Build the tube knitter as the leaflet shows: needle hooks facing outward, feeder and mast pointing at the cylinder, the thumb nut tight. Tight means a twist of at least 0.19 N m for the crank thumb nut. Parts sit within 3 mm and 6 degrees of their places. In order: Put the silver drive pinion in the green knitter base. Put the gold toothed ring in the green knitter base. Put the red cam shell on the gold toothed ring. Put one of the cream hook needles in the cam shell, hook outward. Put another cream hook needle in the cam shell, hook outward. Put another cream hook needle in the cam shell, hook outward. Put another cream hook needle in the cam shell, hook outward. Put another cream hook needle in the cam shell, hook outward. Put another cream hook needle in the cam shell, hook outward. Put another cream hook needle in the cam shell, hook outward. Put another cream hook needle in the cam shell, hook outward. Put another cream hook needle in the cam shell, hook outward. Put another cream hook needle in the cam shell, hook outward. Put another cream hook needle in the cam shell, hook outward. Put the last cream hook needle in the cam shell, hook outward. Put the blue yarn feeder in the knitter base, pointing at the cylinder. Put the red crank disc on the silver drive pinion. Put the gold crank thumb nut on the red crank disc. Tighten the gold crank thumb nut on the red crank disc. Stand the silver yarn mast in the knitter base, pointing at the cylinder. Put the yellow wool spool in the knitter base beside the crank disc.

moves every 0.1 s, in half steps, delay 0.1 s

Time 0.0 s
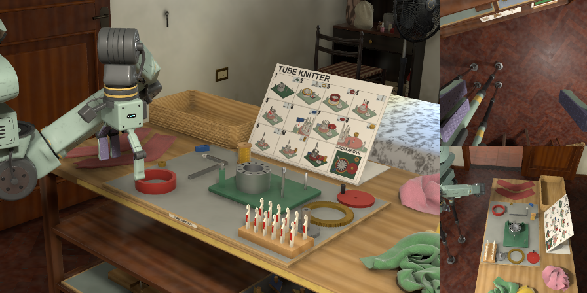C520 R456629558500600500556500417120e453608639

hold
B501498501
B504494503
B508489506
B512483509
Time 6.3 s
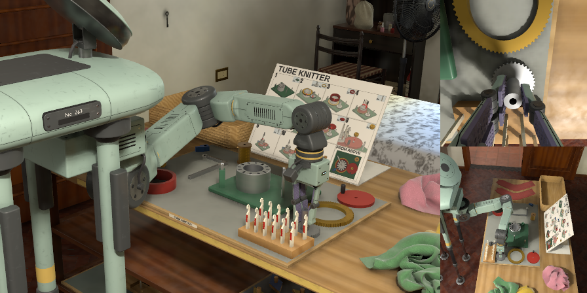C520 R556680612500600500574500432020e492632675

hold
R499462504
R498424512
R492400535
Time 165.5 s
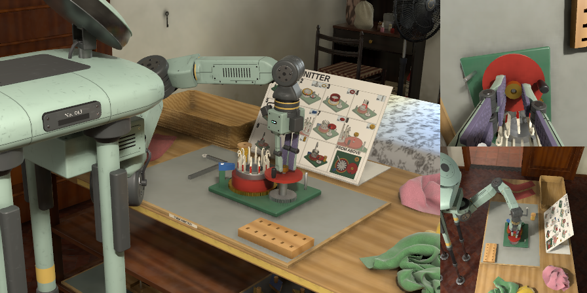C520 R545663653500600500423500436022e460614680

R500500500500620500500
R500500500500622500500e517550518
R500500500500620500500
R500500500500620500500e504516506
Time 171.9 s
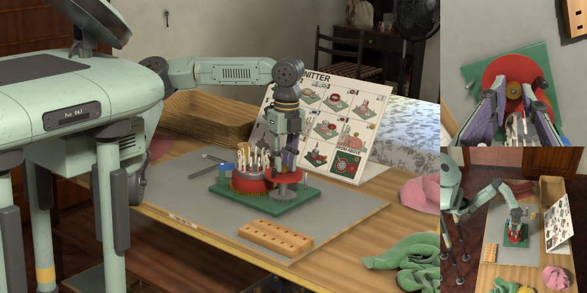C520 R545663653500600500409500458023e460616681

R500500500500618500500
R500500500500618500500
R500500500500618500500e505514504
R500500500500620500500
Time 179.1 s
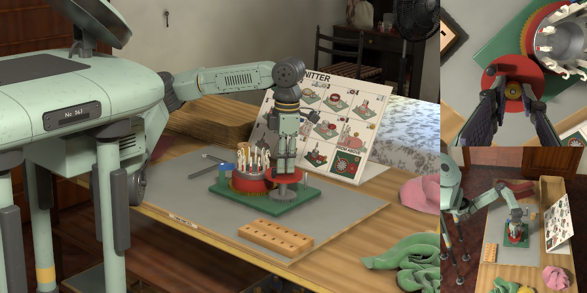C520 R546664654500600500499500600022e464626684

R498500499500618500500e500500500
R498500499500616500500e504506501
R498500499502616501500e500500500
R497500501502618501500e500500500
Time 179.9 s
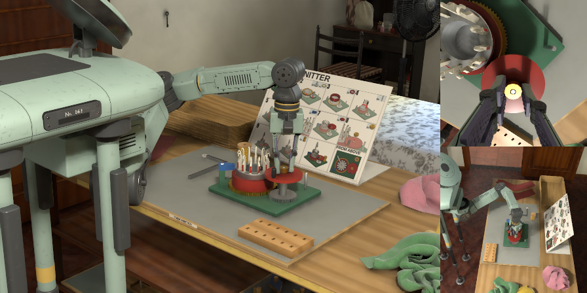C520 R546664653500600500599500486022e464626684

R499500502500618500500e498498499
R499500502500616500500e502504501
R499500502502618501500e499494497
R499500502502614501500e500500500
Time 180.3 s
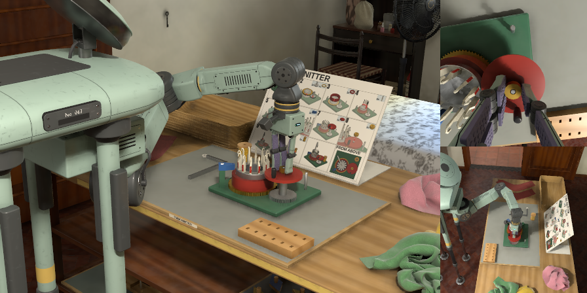C520 R545664653500600500554500416022e464626684

R499500502502586501500
R499500502500554500514
R501500503500524500506
R499500502502508501500
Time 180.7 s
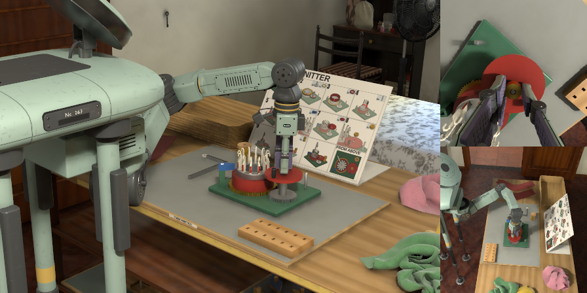C520 R545664653500600499493499400023e464628685

R500500500
R500500500500492500500
R500500500500452500500
R500500500500408500500
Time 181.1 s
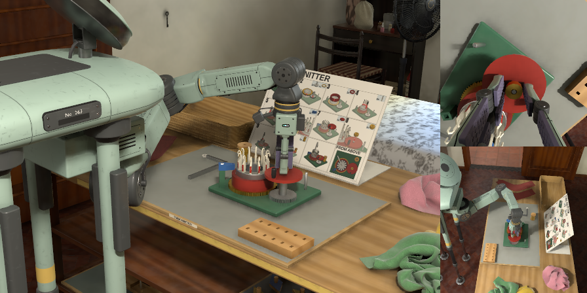C520 R545664653500600500491500400029e465628685

R500500500500386500500
R500500500501384498500e484456486
R500500500500382500500
R500498500500382500500e492480493
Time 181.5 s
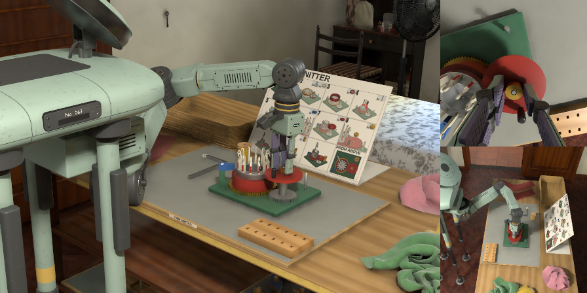C520 R545664653500600500561500421029e462621683

R500500500501386498500
R500500500501386498500e497500501
R500498500500384500500e499502502
R500500500498382499500e503508503
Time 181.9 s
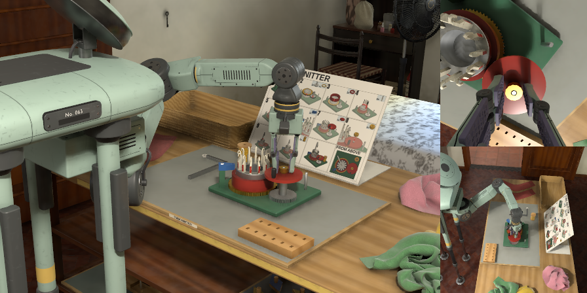C520 R545664654500600501600500495029e461617681

R500502500500384500500e499496497
R500500500500382500500e500500500
R500500500500382500500e502502501
R500500500500382500500e499504502
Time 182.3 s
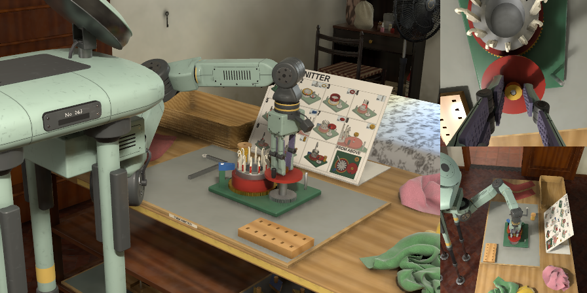C520 R545664654500600500568500573029e461617681

R500500500500384500500e501508503
R500500500500382500500e498498499
R500500500500384500500e500500500
R500500500500384500500e498496499
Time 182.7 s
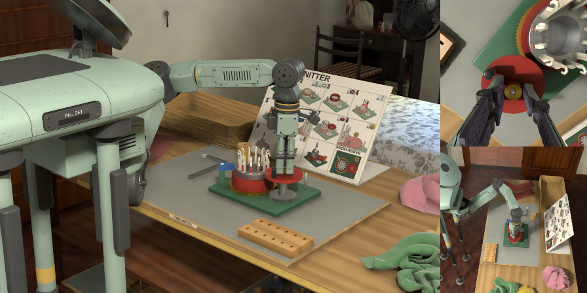C520 R545664654500600500488500599029e461618682

R500500500500384500500e501504503
R500500500500384500500e499494497
R501500498500386500500e500502500
R500500500500384500500e500500500
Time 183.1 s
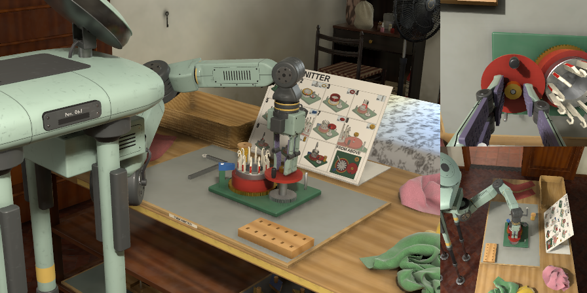C520 R545664654500600500417500556029e461617682

R500500500500384500500e501504503
R500500500500390500500e499492497
R500500500500416500500e501498498
R500500500500448500472e503510503
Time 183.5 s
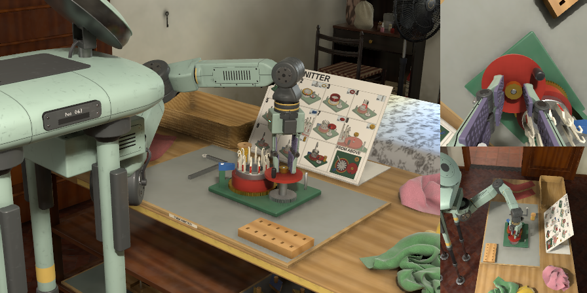C520 R545664653500600500403500475029e461617681

R500500500500474500500
hold
hold
hold
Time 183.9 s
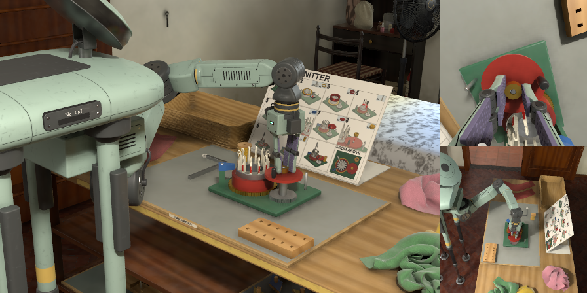C520 R545664653500600500412500452023e461618682

hold
hold
hold
R500500500500548500500
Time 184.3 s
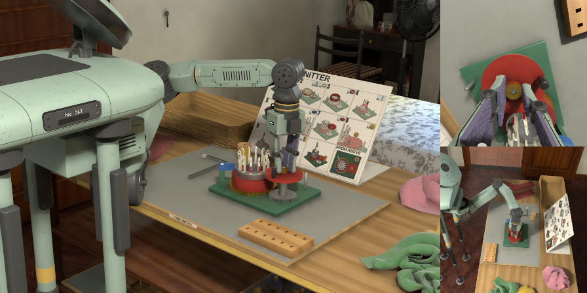C520 R545664653500600500412500452022e461618682

R500500500500596500500e514540513
R500500500500616500500
R500500500500618500500
R500500500500616500500e505512504
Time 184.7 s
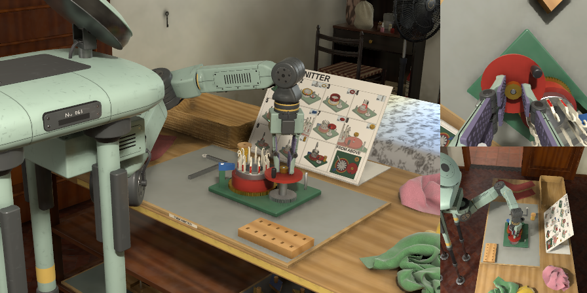C520 R545664653500600500400500506022e463624684

R500500500500618500500e500498500
R500500500500616500500e499492497
R500500500500618500500
R500500500500616500500e498498499
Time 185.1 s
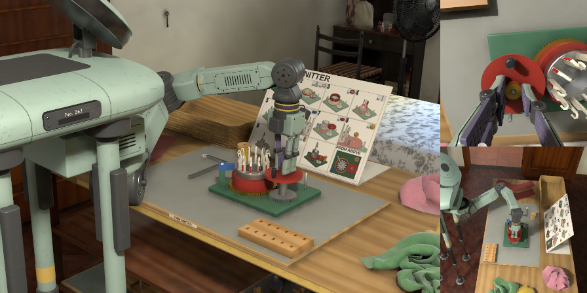C520 R545664654500600500440500580022e463626684

R498500499500616500500
R498500499500618500500e499492497
R498500499499618502500
R498500499500620500500e499492497
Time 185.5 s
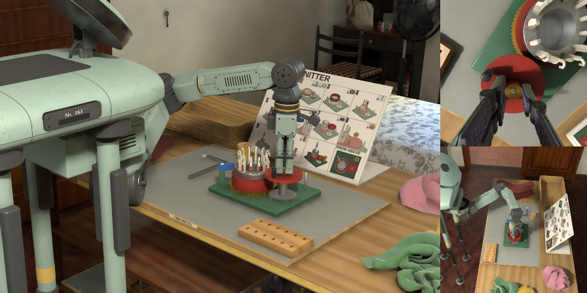C520 R546664653500600500521500598022e464626684

R498500499500616500500
R497500501502618501500e501496498
R497500501502618501500e500500500
R497500501502616501500e499492497
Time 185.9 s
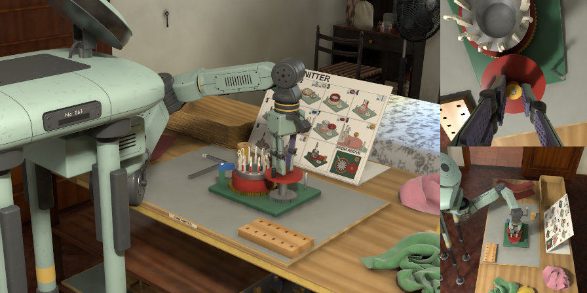C520 R546664653500600500589500546022e464626684

R499500502500616500500e500500500
R499500502500616500500e502502501
R499500502502616501500e502502501
R499500502502616501500e500500500
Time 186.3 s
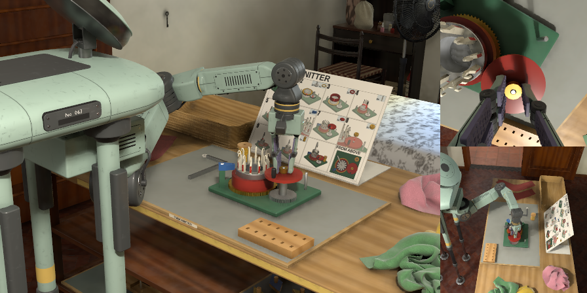C520 R545664653500600500593500462022e464626684

R499500502500618500500e498498499
R499500502500616500500
R499500502500610500500e503512503
R499500502500584500500e496494499
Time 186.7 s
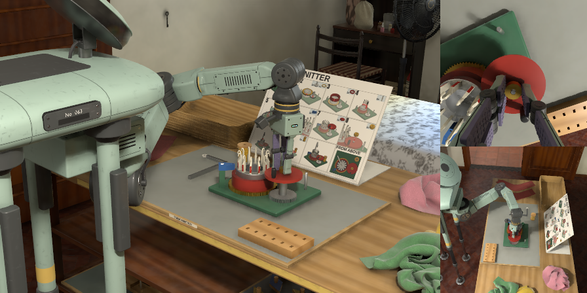C520 R545664653500600500532500405022e464627685

R499500502500554500514
R501500503500526500506
hold
hold
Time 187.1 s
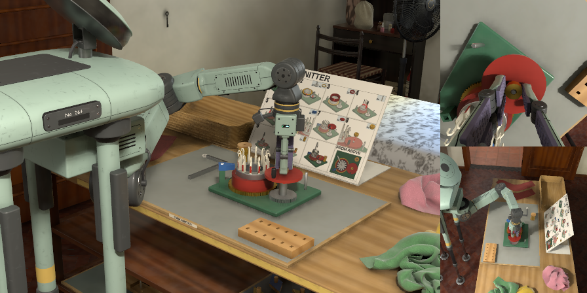C520 R545664654500600500488500401026e464627685

R499500497500492500500
R498500499500452500500
R500500500500410500500
R500500500500392500500e486456487
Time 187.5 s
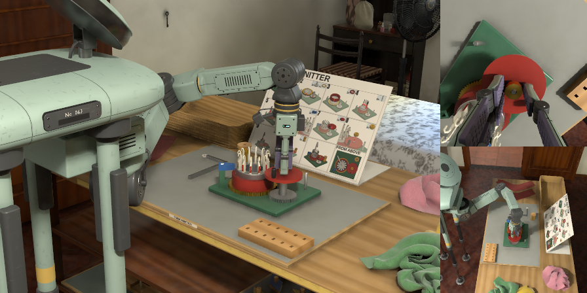C520 R545664653500600500502500400028e463626684

R500500500500388500500
R500498500500386500500e491470489
R500498500500386500500e496488494
R500500500500386500500e499504502
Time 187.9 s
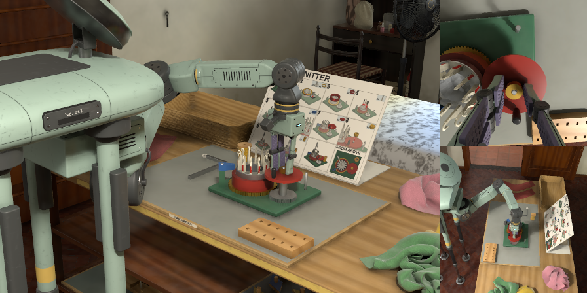C520 R545664653500600500575500434028e461618682

R500500500500386500500e500500500
R500500500500384500500e502502501
R500500500500386500500e498496499
R500500500500386500500e500500500
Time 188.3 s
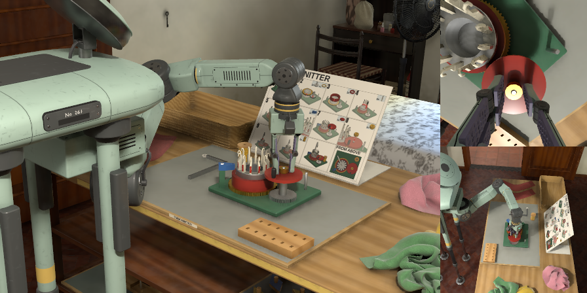C520 R545664653500600500599500514028e461618682

R500500500500388500500e499496497
R500500500500386500500e501506503
R500500500500386500500e498496499
R500500500500386500500e502502501
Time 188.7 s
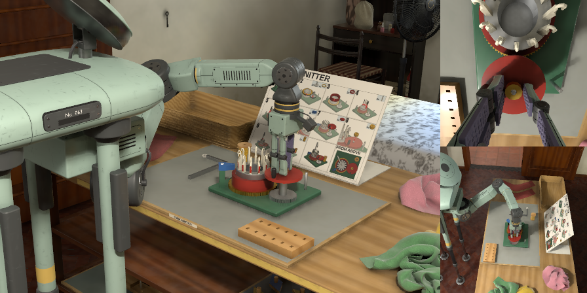C520 R545664653500600500555500583028e461618682

R500500500502384501500e500502500
R500500500500386500500e499504502
R500500500500386500500e498496499
R500500500500384500500e500500500
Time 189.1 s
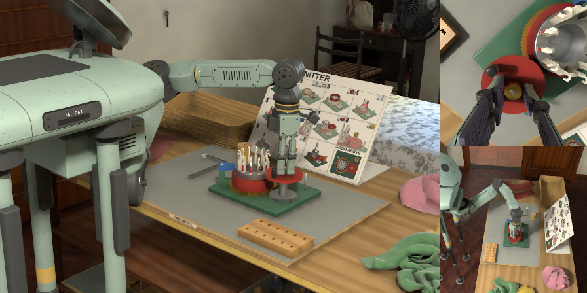C520 R545664653500600500475500597028e461618682

R500500500500386500500e501506503
R500500500500384500500e500502500
R500500500500386500500e500500500
R500500500500384500500e501496498
